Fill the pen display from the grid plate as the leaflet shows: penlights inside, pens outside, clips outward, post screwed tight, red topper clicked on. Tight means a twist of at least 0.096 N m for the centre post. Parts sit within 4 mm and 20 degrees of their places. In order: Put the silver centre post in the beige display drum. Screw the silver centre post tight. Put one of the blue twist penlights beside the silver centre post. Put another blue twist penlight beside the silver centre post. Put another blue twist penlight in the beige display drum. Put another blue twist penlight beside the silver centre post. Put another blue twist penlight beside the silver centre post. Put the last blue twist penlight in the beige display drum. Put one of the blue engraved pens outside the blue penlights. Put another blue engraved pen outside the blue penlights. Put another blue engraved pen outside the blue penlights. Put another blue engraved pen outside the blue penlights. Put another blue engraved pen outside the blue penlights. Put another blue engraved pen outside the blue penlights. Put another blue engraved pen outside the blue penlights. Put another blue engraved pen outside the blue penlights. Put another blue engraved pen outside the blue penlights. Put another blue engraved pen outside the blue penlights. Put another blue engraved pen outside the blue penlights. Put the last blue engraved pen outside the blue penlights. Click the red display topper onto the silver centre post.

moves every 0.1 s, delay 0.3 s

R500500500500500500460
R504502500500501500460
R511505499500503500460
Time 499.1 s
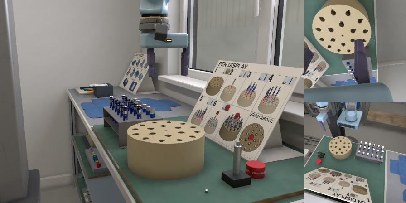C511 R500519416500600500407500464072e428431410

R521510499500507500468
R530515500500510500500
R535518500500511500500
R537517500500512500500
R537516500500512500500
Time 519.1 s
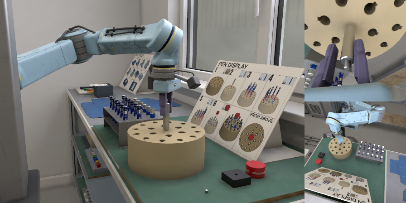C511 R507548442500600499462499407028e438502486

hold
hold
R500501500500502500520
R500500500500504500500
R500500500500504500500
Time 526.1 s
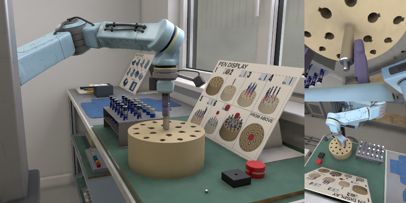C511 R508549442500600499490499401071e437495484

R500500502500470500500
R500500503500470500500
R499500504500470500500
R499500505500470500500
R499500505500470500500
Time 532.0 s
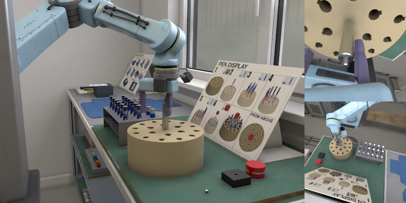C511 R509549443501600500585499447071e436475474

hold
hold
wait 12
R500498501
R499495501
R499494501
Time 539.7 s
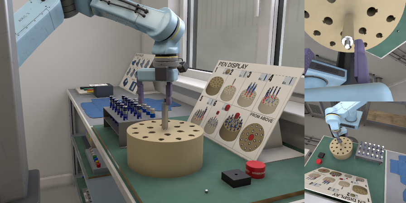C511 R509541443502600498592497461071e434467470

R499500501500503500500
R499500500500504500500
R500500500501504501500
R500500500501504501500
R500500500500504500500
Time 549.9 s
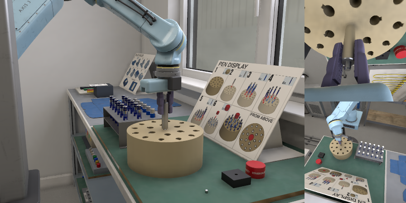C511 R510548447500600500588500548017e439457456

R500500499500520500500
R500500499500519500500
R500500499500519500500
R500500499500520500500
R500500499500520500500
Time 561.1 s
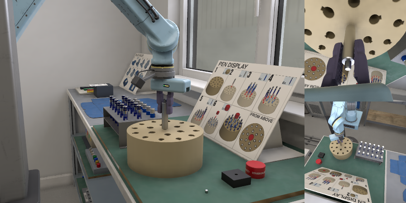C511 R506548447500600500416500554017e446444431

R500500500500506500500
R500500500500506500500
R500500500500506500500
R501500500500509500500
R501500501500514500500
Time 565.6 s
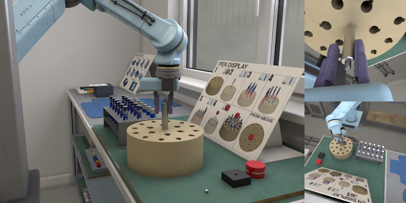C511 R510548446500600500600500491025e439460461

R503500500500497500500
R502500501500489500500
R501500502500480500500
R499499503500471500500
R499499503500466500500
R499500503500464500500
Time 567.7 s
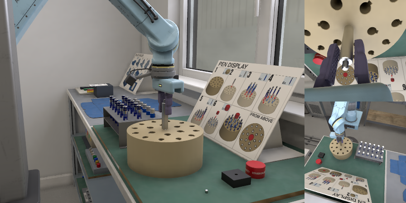C511 R506548449500600500448500586025e444446436

R498500497500463500500
R498500496500463500500
R499500496500463500500
R500500496500466500500
R500500497500474500500
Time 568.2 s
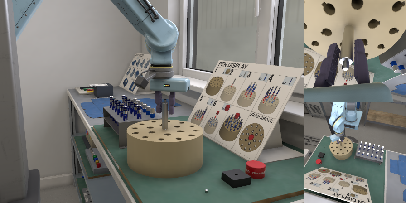C511 R505548447500600500405500531025e446444428

R501500499500482500500
R502500500500491500500
R502500500
R502500500
hold
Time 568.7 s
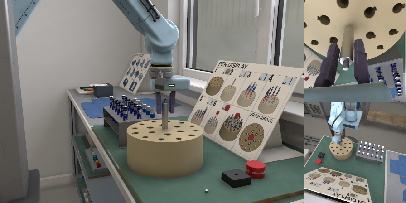C511 R505548446500600500402500482025e448443423

hold
R500500500501500500489
hold
hold
hold
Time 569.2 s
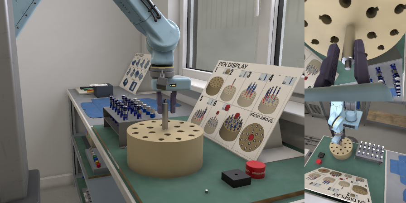C511 R506548446500600500402500481025e449443423

R500500500500501500500
R500500501500507500500
R500500501499515500500
R500500502500519500500
R500500502500519500500
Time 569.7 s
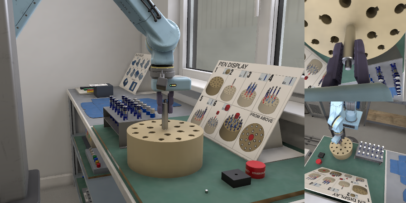C511 R506548446500600501401500483017e449443423

R501500502500519500500
R501500502500519500500
R501500502500520500500
R501500502500520500500
R501500502500519500500
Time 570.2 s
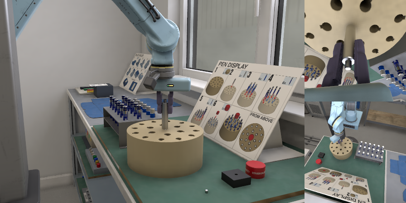C511 R506548446500600500402500518017e448443426

R501500501500519500500
R501500501500519500500
R501500501500519500500
R501500501500519500500
R502500501500520500500
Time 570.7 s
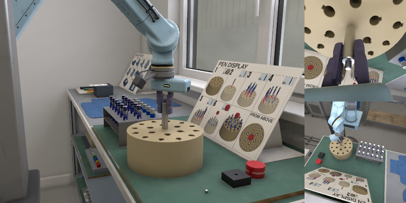C511 R506548447500600500415500553017e446444429

R502500501500520500500
R502500501500519500500
R502500501500519500500
R502500501500519500500
R502500501500519500500
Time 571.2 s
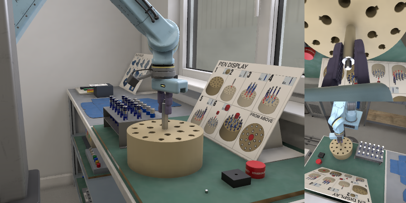C511 R506548448500600500440500580017e445445433

R502500501500519500500
R502500500500519500500
R502500500500520500500
R502500500500520500500
R502500500500519500500
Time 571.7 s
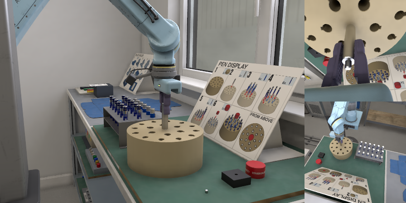C511 R507548448500600500473500596017e444446437

R502500500500519500500
R502500500500519500500
R502500500500519500500
R502500500500519500500
R502500500500519500500
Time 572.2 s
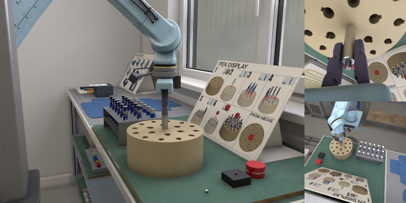C511 R508548448500600500510500599017e443448441

R502500499500519500500
R502500499500519500500
R502500499500520500500
R502500499500520500500
R502500499500519500500
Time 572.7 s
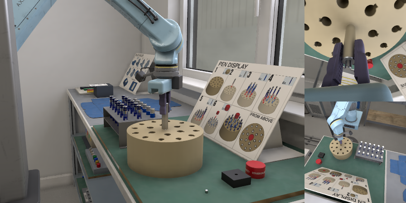C511 R509548448500600500545500589017e442450445

R502500499500519500500
R501500498500520500500
R501500498500520500500
R501500498500520500500
R501500498500520500500
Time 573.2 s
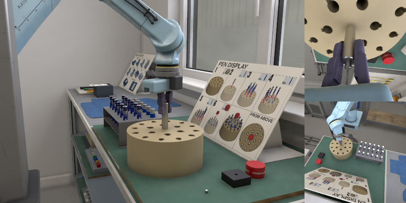C511 R509548448500600500575500567017e441452449

R501500498500519500500
R501500498500519500500
R501500498500519500500
R500500498500519500500
R500500498500519500500
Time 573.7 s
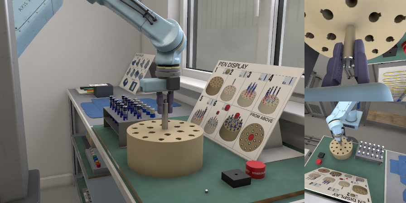C511 R510548447500600500594500534017e440455454

R500500498500519500500
R500500498500519500500
R500500498500513500500
hold
hold
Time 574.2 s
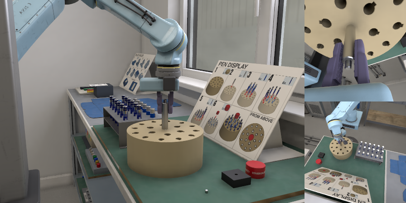C511 R510548446500600500600500498017e439458458

R500500499500500500508
hold
R500500500
hold
hold
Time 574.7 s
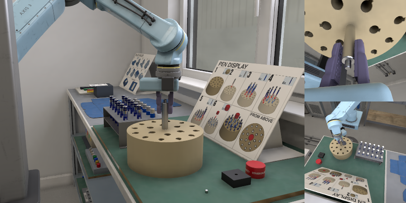C511 R510548446500600500599500490019e439460460

R501500500
R503500500500499500500
R502500500500493500500
R501500501500485500500
R500500502500476500500
R500500503500467500500
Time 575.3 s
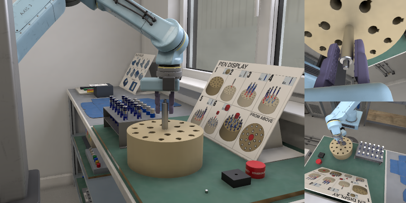C511 R511548446500600500600500492025e439460459

R499500504500464500500
R498500504500464500500
R498500503500463500500
R498499503500463500500
R497499503500463499500
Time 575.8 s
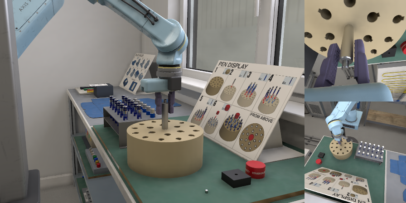C511 R510548447500600500589500545025e441455453

R496500502500462499500
R496500501500463500500
R497500501500464500500
R497500501500463500500
R496500501499463500500
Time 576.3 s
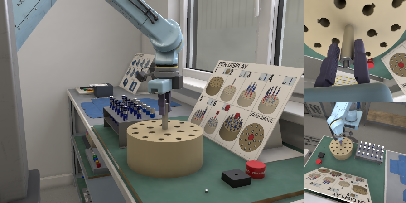C511 R509548449500600500538499592025e442450445

R496500500499463500500
R496500499500464500500
R497499498500464500500
R497500497500463500500
R497500497500463500500
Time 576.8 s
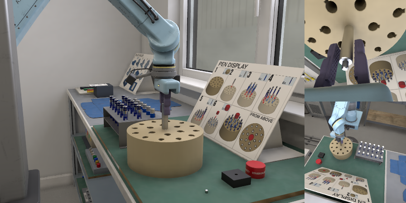C511 R507548449500600500469500595025e444447438

R497500497500462500500
R497500497500462500500
R498500497500463500500
R499500496500463500500
R499500496500463500500
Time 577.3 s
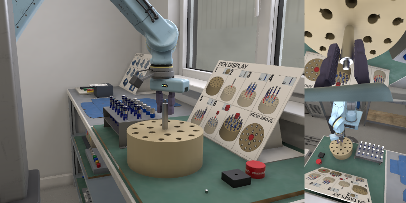C511 R505548448500600500415500552025e446444430

R500500497500469500500
R500499497500477500500
R501500499500487500500
R502500500
hold
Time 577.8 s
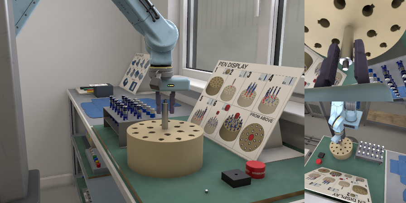C511 R505548446500600500400500490025e448443423

R501500500
hold
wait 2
R500500500500500500490
hold
hold
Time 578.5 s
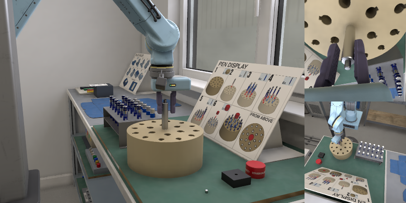C511 R505548445500600500401500483025e449443422

hold
R500500500500503500500
R500500501500511500497
R500500502500517500497
R500500502500519500500
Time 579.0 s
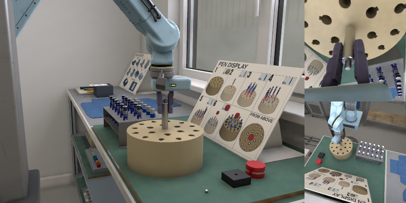C511 R506548446500600500401500483018e449443422

R500500502500519500500
R500500502500519500500
R500500502501519500500
R501500502501520500500
R501500502500520500500
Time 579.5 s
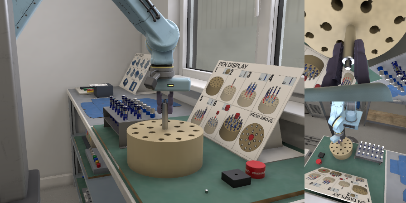C511 R506548446500600500401500515017e448443425

R501500501500520500500
R501500501500519500500
R501500501500519500500
R501500501500520500500
R501500501500519500500
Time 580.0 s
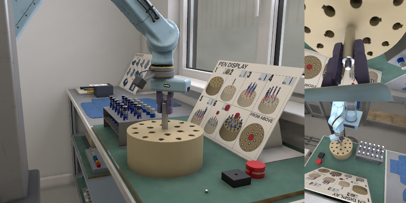C511 R506548447500600500414500551017e447444428

R501500501500519500500
R502500501500519500500
R502500501500520500500
R502500501500519500500
R502500500500519500500
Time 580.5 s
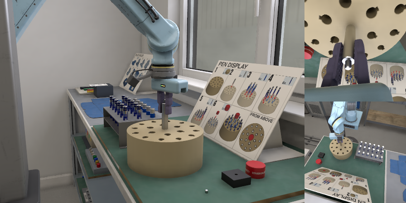C511 R506548448500600500438500578017e445445432

R502500500500519500500
R502500500500519500500
R502500500500519500500
R502500500500520500500
R502500500500519500500
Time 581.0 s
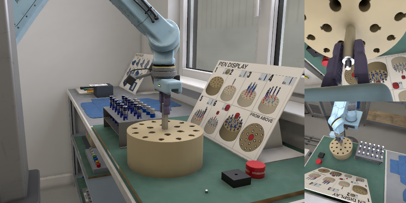C511 R507548448500600500470500595017e444446436

R502500500500519500500
R502500499500519500500
R502500499500519500500
R502500499500519500500
R502500499500520500500
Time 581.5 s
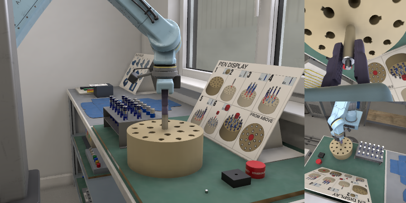C511 R508548448500600500507500600017e443447440

R502500499500520500500
R502500499500519500500
R502500498500519500500
R502500498500519500500
R502500498500520500500
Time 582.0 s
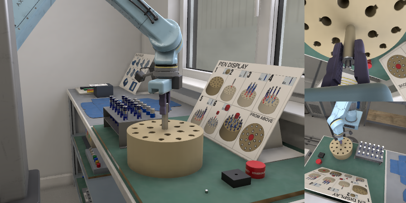C511 R509548448500600500543500590017e442449444

R502500498500519500500
R501500498500519500500
R501500498500519500500
R501500498500519500500
R501500498500519500500
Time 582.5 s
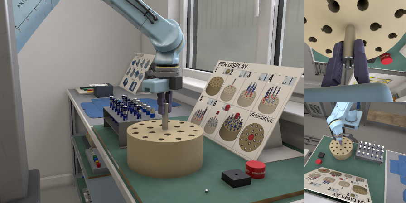C511 R509548448500600500573500569017e441452448

R501500497500520500500
R501500497500520500500
R501500497500519500500
R501500497500519500500
R500500497500519500500
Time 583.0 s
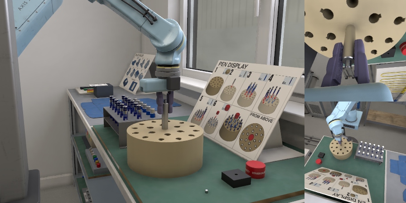C511 R510548447500600500593500537017e440454453

R500500497500519500500
R500500497500519500500
R500500498500516500500
R500500498500509500500
hold
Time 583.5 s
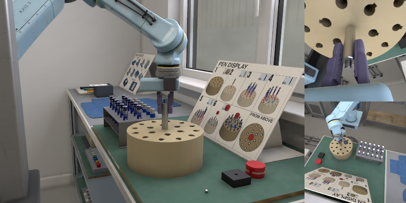C511 R510548446500600500600500502017e439457457

hold
R500500499500500500508
hold
R500500499500499500500
hold
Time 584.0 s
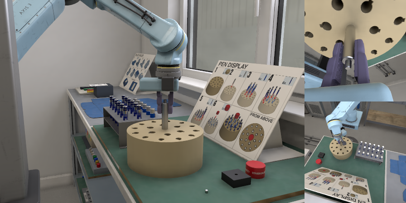C511 R510548446500600500599500490017e439459459

R500500500
R502500500
R503500500500497500500
R502500501500490500500
R500499502500481500500
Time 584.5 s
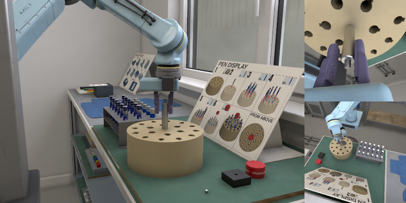C511 R510548446500600500600500490026e439459459

R500500503500471500500
R500500503500465500500
R499500504500463500500
R498499504500463500500
R497500504500463500500
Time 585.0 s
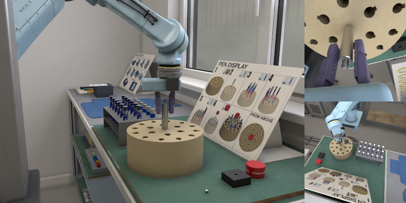C511 R511548447500600500597500525026e440457455

R497500502500463500500
R497500502500463500500
R497500502500462500500
R496500502500463499500
R496500501500463500500
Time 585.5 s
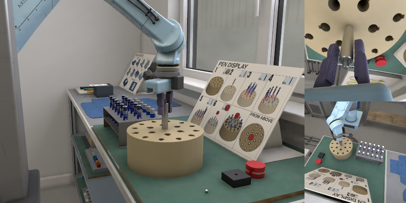C511 R510548448500600500557500582026e442451447

R496500500500463500500
R497500500500463500500
R496499499500464500500
R496499499500463500500
R496500498500463499500
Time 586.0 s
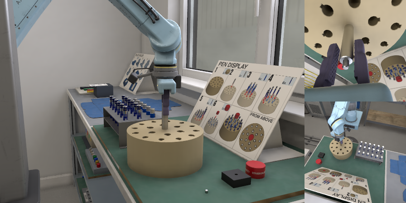C511 R508548449500600500489500599026e444447439

R497501498500463500500
R497500497500463500500
R498499497500463500500
R498500497500463500500
R499500496500463500500
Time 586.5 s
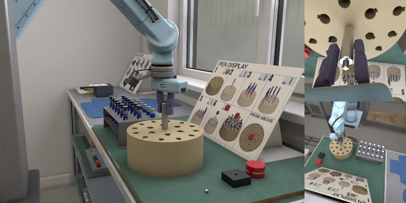C511 R506548448500600500427500569026e446445432

R499500495500463500500
R499500496500466499500
R500500497500473500500
R500500498500481500500
R502500499
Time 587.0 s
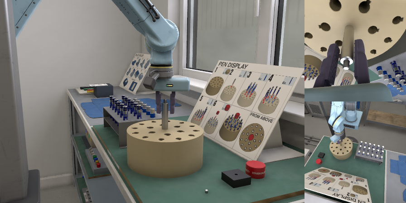C511 R505548446500600500400500506026e448443424

R502500501500498500500
hold
R501500500
hold
hold
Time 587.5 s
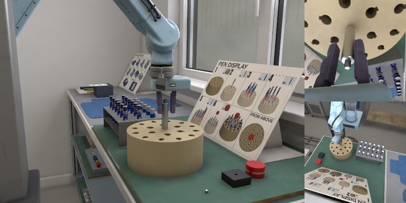C511 R505548446500600500402500482026e449443422

R500500500500500500489
hold
hold
hold
R500500500500501500500
R500500501500507500500
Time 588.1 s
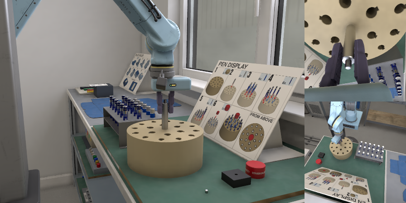C511 R506548445500600500402500482017e449443422

R500500501500515500500
R500500502500519500500
R500500502500519500500
R500500502500519500500
R501500502500520500500
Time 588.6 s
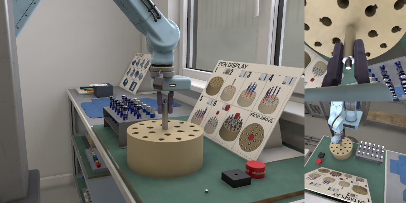C511 R506548446500600500400500494017e449443423

R501500502500519500500
R501500502500519500500
R501500502500519500500
R501500501500519500500
R501500501500519500500
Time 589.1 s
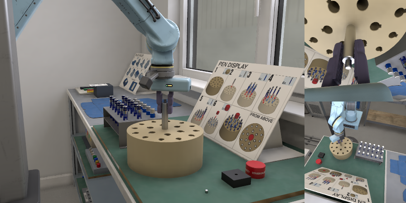C511 R506548447500600500405500530017e447443426

R502500501500520500500
R502500501500520500500
R502500501500519500500
R502500501500519500500
R502500501500519500500
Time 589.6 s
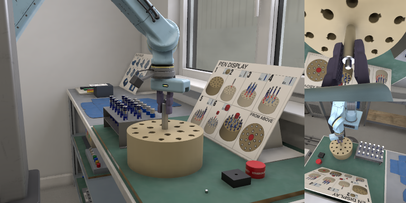C511 R506548447500600500422500563017e446444430

R502500501500519500500
R502500501500519500500
R502500500500519500500
R503500500500520500500
R503500500500519500500
